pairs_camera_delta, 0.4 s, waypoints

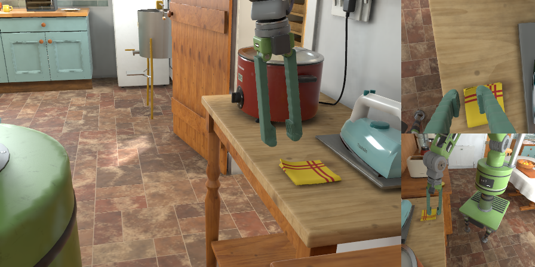R 177 0 906, 15 91 39, 96 -22 14, 33. Camera 1287, 1 -93 -36

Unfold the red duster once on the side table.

position x=+6 y=+54 z=+27 rotation rx=+0.1 ry=+0.6 rz=+0.0
